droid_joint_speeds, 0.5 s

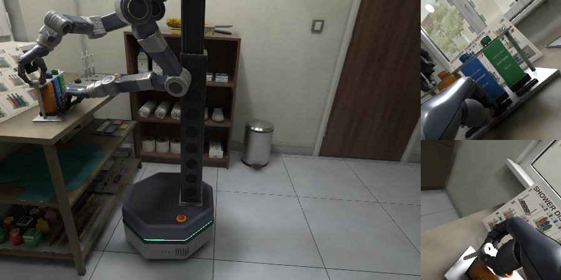R joints -9 72 -81 76 39 -76 62, 480 172 925, -1 0 -100, 91 40 -1, 16, tips 14 31 124, 23 62 125, 6 62 124, -10 41 58, -21 40 53. L joints 30 -28 -44 98 -87 -14 71, 438 51 790, 58 -2 -82, -82 2 -58, 0, tips 12 -48 122, 21 -49 125, 4 -52 126, -12 -46 121, -28 -49 110. Torso joints 578. Base. Camera -144 1173 1199, -5 -89 -45, -100 3 5

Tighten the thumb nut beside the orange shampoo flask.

[-0.78, 0.09, 0.27, -0.98, -0.17, -0.95, 1.47, 0.99, 0.000, -0.002, 0.002, 0.002, 0.002, 0.000, 0.000, 0.002, 0.002, -0.002, 0.001, -0.002, -0.001, 0.002, -0.002, 0.00, 0.01, 0.00, -0.01, -0.01, 0.00, 0.02, 1.00, 0.000, 0.000, 0.000, 0.000, 0.000, 0.000, 0.000, 0.000, 0.000, 0.000, 0.000, 0.000, 0.000, 0.000, 0.000, 0.002, 0.000, 0.000, 0.000]
